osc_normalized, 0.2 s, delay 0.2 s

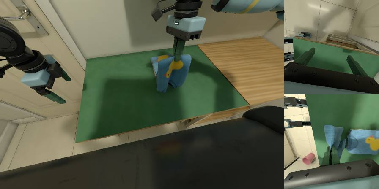R 487 -203 197, -22 -1 -98, 96 17 -22, 4. L 493 252 111, 0 0 -100, 100 0 0, 104. Base. Camera 212 -14 430, 51 -11 -85, -20 -98 0

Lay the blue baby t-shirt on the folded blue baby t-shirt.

[0.016, -0.073, -0.002, -0.017, 0.030, -0.070, 0.99, 0.000, 0.000, 0.000, 0.000, 0.000, 0.000, -0.89, 0.000, 0.000, 0.000]
